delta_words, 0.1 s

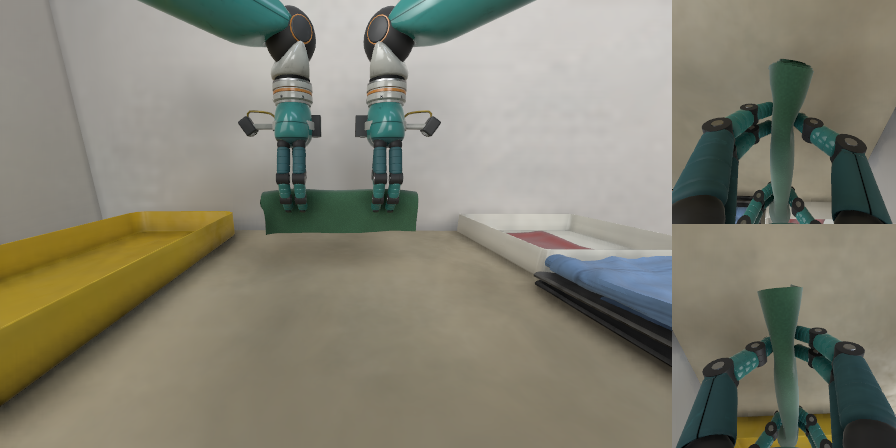R 76 61 400, 0 100 0, 0 0 -100, 16, tips 0 -16 145, 12 16 147, -12 16 147. L -65 62 399, 0 100 0, 1 0 100, 17, tips 0 17 145, 12 -17 146, -12 -17 146. Base. Head 0 14. Camera 183, 0 25 97, 100 0 0

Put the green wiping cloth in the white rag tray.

R right 1 tipaway 0 close 1t500500500i500499500m500499500 L right 1 tipaway 0 close 1t500500500i500500500m500500500 B500493500
